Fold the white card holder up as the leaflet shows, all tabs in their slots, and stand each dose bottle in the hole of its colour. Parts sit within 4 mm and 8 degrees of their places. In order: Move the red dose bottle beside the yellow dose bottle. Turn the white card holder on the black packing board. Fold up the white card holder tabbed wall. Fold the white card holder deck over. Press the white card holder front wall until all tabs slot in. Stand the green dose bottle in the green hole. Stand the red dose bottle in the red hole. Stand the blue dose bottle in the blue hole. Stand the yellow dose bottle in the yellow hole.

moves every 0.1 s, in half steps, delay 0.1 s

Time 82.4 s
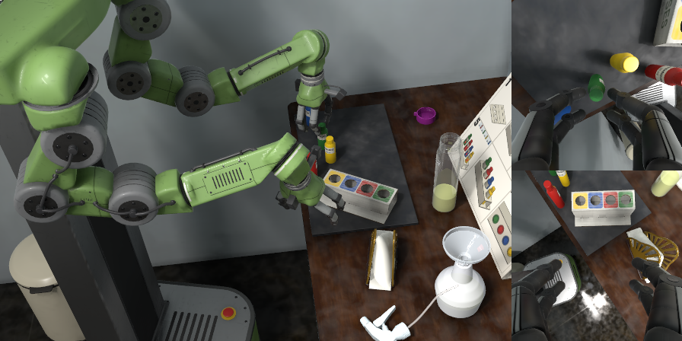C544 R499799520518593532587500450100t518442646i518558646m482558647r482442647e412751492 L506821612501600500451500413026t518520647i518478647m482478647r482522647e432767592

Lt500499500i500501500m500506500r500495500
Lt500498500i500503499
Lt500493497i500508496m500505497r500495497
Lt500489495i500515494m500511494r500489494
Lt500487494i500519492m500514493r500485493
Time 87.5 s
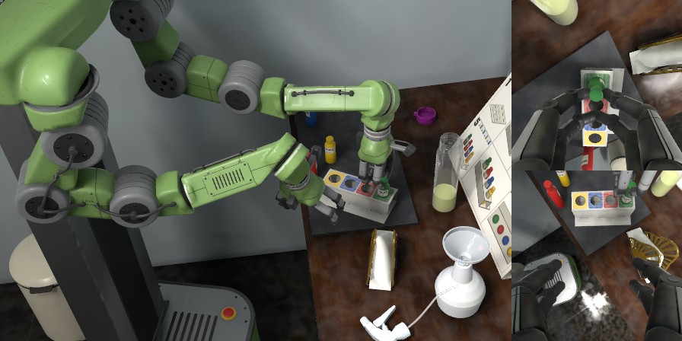C544 R499799520518593532587500450100t518442646i518558646m482558647r482442647e412752492 L539820555500600500451500413013t518514646i518484647m482494643r482505643e465754574

L496504499
hold
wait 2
Lt500494498i500509497m500504498r500496498
Lt500500501i500501500m500501500r500499500
Lt500501500i500499500m500499500r500501500
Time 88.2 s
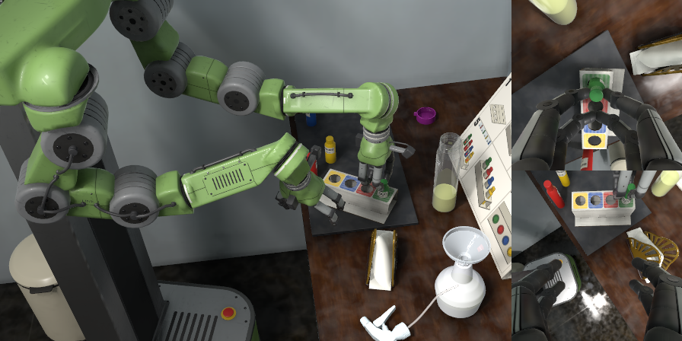C544 R499799520518593532587500450100t518442646i518558646m482558647r482442647e412752492 L539820555501600500451500413014t518514647i518484647m482493644r482505644e464755574

Lt500501500i500498500m500498500r500502500
Lt500502499i500498500m500498500r500502500
Lt500503500i500498500m500497500r500503500
Lt500509500i500492500m500489502r500513502
Lt500509500i500492500m500486502r500516502
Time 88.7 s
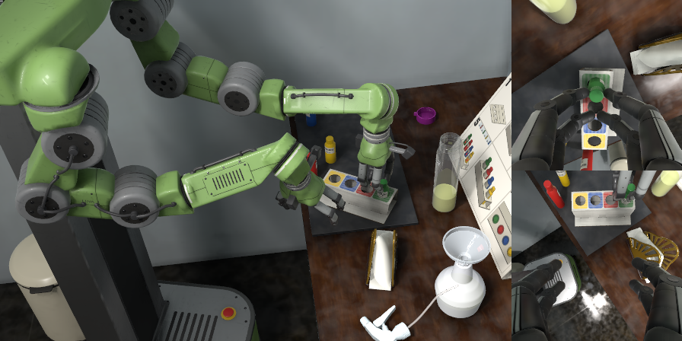C544 R499799520518593532587500450100t518442646i518558646m482558647r482442647e412752492 L539821555501600500451500413021t518518647i518481647m482490644r482509644e464755574

Li500494500m500487502r500514502
Lm500491501r500509501
hold
hold
hold
hold
